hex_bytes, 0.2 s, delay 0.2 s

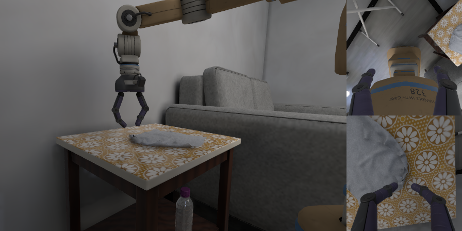R -130 93 584, 4 100 -1, -82 3 -57, 28, tips 0 -22 145, 0 23 146. L 92 -268 116, 0 100 0, -9 0 100, 126, tips 0 75 146, 0 -74 147. Camera 650, 0 11 99, 100 -3 0

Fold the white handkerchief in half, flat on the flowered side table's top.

86281387085F80D993D0F8008097FB8007E9803800800800800800800000800800800800800800
